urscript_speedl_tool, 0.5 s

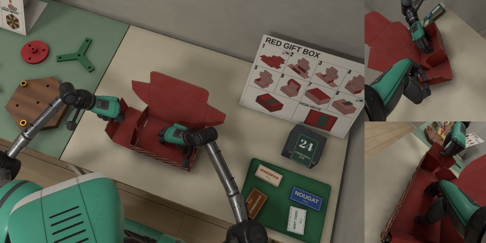R -5 1210 423, -1 100 1, -90 -1 44, 73, tips 15 2 124, 21 90 125, 4 89 125, -12 91 122, -28 91 108. L -215 1162 505, 13 99 5, -99 12 8, 0, tips 17 -32 108, 20 -47 106, 7 -45 64, -10 -41 57, -21 -41 52. Base. Camera 1226, 2 92 40, 100 -2 0

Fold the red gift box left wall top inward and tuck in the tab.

speedl(in_tool([0.000, 0.000, 0.000, 0.00, 0.00, 0.00]), a=5) # right
rq_move(67) # right
set_thumb([0.000, 0.000, 0.000]) # right
set_index([0.000, 0.000, 0.000]) # right
set_middle([0.000, 0.000, 0.000]) # right
set_ring([0.000, 0.000, 0.000]) # right
set_little([0.000, 0.000, 0.000]) # right
speedl(in_tool([0.014, -0.053, -0.016, -0.27, 0.01, 0.15]), a=5) # left
rq_move(255) # left
set_thumb([0.000, 0.000, 0.000]) # left
set_index([0.000, 0.000, 0.000]) # left
set_middle([0.000, 0.000, -0.002]) # left
set_ring([-0.002, -0.002, -0.001]) # left
set_little([0.000, 0.000, 0.000]) # left
set_base([0.000, 0.000, 0.000])
